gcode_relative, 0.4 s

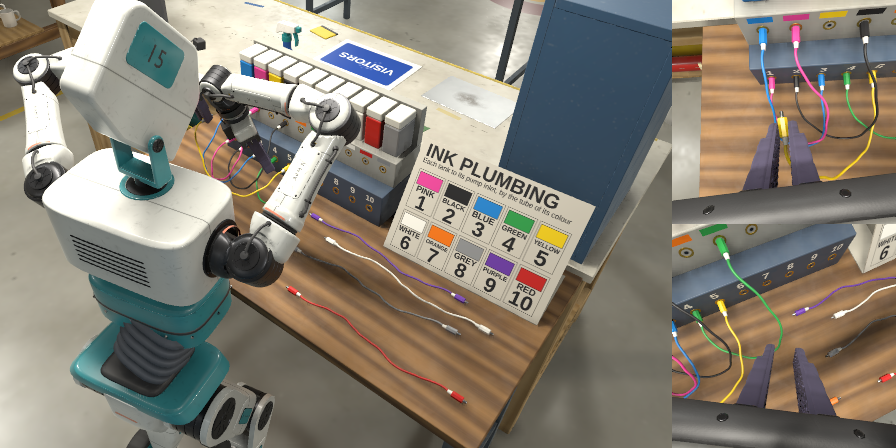R 413 -61 193, 27 -27 -93, -72 -69 0, 26. L 516 187 199, 37 -5 -93, -15 -99 0, 13. Base. Camera -577 -657 1071, 67 27 -69, 40 -91 3

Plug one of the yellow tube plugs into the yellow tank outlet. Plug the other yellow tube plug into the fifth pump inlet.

T1 G91 G1 X-43.8 Y-14.1 Z-11.7 A0.4 B-0.3 C-14.7 S25.8
T2 G91 G1 X14.6 Y-24.4 Z-3.1 A-0.2 B-0.1 C-1.5 S0.0
